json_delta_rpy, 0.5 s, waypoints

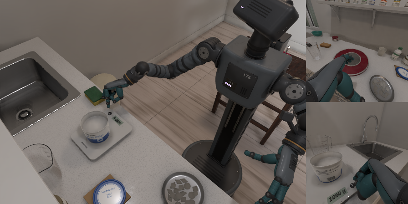R 494 -382 64, 56 20 -80, 59 -78 22, 0, tips 21 44 80, 17 48 125, 6 44 74, -10 40 67, -23 39 60. L 438 231 198, 43 -51 -74, -76 -65 0, 96, tips 15 30 112, 21 -123 113, 4 -124 114, -13 -124 111, -29 -119 91. Camera 825 220 822, -48 -47 -74, -70 71 0

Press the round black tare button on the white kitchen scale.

{"right": {"position": {"x": 6.4, "y": 1.7, "z": -36.4}, "rotation": {"roll": -2.8, "pitch": 1.5, "yaw": 2.2}, "thumb": {"thumb_x": -0.1, "thumb_y": -0.1, "thumb_z": 0.0}, "index": {"index_x": -0.5, "index_y": 0.4, "index_z": 0.5}, "middle": {"middle_x": 0.1, "middle_y": 0.0, "middle_z": 0.8}, "ring": {"ring_x": 0.0, "ring_y": 0.0, "ring_z": -0.1}, "little": {"little_x": 0.0, "little_y": 0.0, "little_z": -0.1}}, "left": {"position": {"x": -0.1, "y": 0.1, "z": 0.0}, "thumb": {"thumb_x": -0.1, "thumb_y": 0.0, "thumb_z": 0.0}, "index": {"index_x": 0.1, "index_y": 0.5, "index_z": -0.1}, "middle": {"middle_x": 0.1, "middle_y": -0.2, "middle_z": 0.8}, "ring": {"ring_x": 0.0, "ring_y": -0.2, "ring_z": -0.1}, "little": {"little_x": -0.5, "little_y": -0.2, "little_z": -0.5}}}
